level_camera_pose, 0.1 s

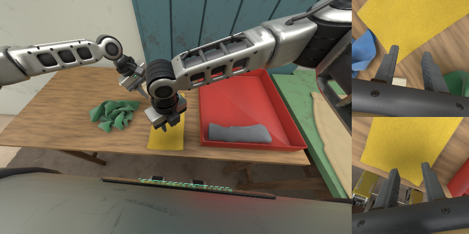R -24 369 197, 2 100 4, 81 -4 58, 33. L -112 375 362, 41 91 1, -73 34 -59, 35. Base. Head 5 58. Camera 1268, 0 85 53, 100 0 0
R494592299502600504581496558033 L472594341541591501427534441035 B500500500 E500500

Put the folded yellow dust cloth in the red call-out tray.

R498592302496600507572498569037 L472593338540591500434529431035
